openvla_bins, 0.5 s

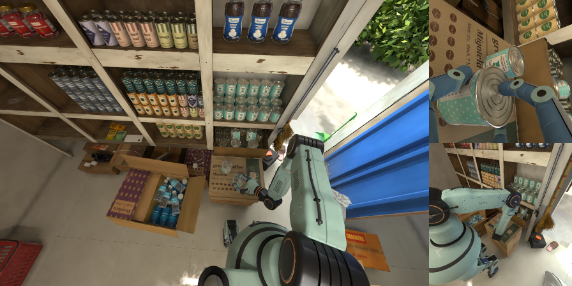R 156 228 940, -60 -31 74, 47 -88 2, 52, tips 0 -48 146, 5 3 143, -42 24 146. Base. Camera 1079, 0 -53 -85

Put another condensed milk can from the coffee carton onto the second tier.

130 107 98 128 130 131 67 128 129 128 129 128 130 128 128 128 128 128 128
